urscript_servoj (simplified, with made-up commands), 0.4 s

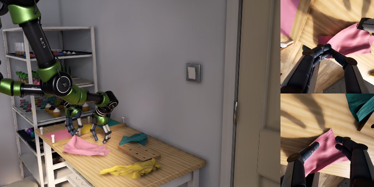R joints -17 13 60 40 -82 73, 473 -32 826, 0 0 -100, 41 -91 0, 42, tips 0 -30 145, 12 29 147, -12 29 147. L joints -26 -16 100 -154 53 -44, 357 42 874, -1 1 -100, 50 -87 -1, 0, tips 0 7 145, 12 1 146, -12 -3 147. Torso joints 802. Base. Camera -204 -1303 1383, 59 78 -21, 80 -60 -3
right: servoj([-0.2883, 0.2288, 1.0425, 0.6974, -1.4249, 1.2733])
right: rq_move(171)
right: set_thumb([0.000, -0.030, 0.145])
right: set_index([0.012, 0.029, 0.147])
right: set_middle([-0.012, 0.029, 0.147])
left: servoj([-0.4600, -0.2763, 1.7384, -2.6815, 0.9194, -0.7715])
left: rq_move(255)
left: set_thumb([0.000, 0.007, 0.145])
left: set_index([0.012, 0.001, 0.146])
left: set_middle([-0.012, -0.003, 0.147])
set_torso([0.802])
set_base([0.000, 0.000, 0.0000])

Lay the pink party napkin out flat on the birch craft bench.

right: servoj([-0.3227, 0.3010, 0.9389, 0.6297, -1.5592, 1.0484])
right: set_thumb([0.000, -0.029, 0.145])
left: rq_move(254)
left: set_thumb([0.000, -0.001, 0.141])
left: set_index([0.012, 0.007, 0.143])
left: set_middle([-0.012, 0.004, 0.143])
set_base([0.000, 0.000, 0.0002])
